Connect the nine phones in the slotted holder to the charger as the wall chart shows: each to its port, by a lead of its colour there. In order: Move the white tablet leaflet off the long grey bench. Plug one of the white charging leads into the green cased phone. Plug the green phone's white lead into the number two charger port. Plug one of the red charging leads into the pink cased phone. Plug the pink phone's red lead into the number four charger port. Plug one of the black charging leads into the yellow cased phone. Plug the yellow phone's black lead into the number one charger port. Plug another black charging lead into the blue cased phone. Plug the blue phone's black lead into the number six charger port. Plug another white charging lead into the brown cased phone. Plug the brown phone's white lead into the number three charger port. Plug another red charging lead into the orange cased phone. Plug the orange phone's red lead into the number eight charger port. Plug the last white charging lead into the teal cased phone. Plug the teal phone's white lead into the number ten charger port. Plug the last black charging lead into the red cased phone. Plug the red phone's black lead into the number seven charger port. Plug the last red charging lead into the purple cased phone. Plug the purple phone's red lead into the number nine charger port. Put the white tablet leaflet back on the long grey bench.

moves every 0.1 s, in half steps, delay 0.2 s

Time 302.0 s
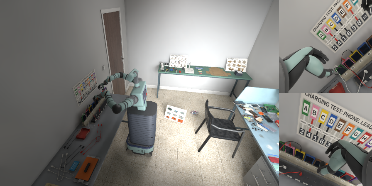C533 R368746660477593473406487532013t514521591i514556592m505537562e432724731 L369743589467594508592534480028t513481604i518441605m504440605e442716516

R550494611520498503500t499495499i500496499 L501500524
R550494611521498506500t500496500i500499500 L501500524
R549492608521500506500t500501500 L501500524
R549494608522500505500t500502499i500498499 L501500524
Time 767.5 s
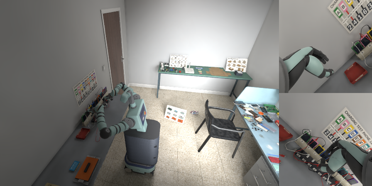C533 R388765599477597499404478519007t515525591i515554592m506536562e434740668 L365746528467594507592534479028t512481604i518440606m503440605e427728451

R487548390493496492500e440528409
R487550390493496492500e447536406
R488552393492496494500e457540407
R488560399492496494500e464554413
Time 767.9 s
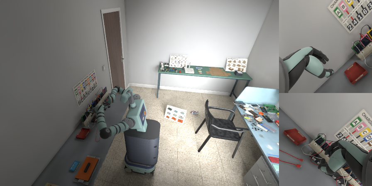C533 R384777574484599496403485518007t515525591i515554592m506536562e421743647 L365746528467594507592534479028t512481604i518440606m503440605e427728451

R488572406493496492500
R489582417492496494500
R490592426492496494500
R491598434492498494500
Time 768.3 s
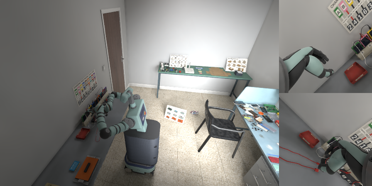C533 R381793553490599491402491516007t515525591i515554592m506536562e414755628 L365746528467594507592534479028t512481604i518440606m503440605e426728451

R492602440492498494500
R494596447494496495500
R495586452494496495500
R495566465
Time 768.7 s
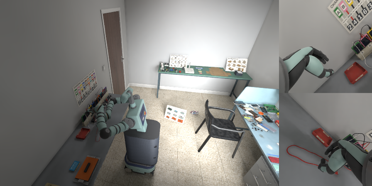C533 R379815538496599488401497514007t515525591i515554592m506536562e414771615 L365746528467594507592534479028t512481604i518440606m503440605e426728451

R496542479496500499500
R499520492496500499500
hold
hold
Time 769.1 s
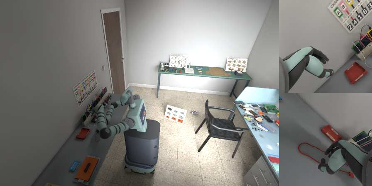C533 R378826532498599485401500513007t515525591i515554592m506536562e416778610 L365746528467594507592534479028t512481604i518440606m503440605e426728451

hold
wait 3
R500496503
hold
hold
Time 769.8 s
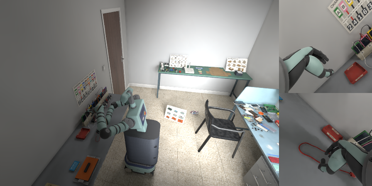C533 R378826532498599485401500513007t515525591i515554592m506536562e416778610 L365746528467594507592534479028t512481604i518440606m503440605e426728451

hold
R502512488500496500500
R503528477500492500500
R503530477500490500500
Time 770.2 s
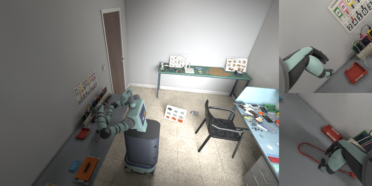C533 R378828531498599485401500512007t515525591i515554592m506536562e416779609 L365746528467594507592534479028t512481604i518440606m503440605e426728451

R502528484
R503526492499496502500
R501520498
R502510501
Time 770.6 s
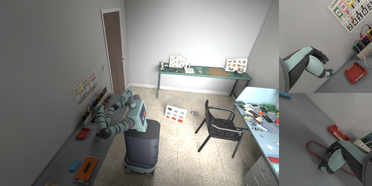C533 R378835527499599485400500507007t515525591i515554592m506536562e418783606 L365746528467594507592534479028t512481604i518440606m503440605e426728451

hold
hold
hold
Rt499505500i500495500
hold
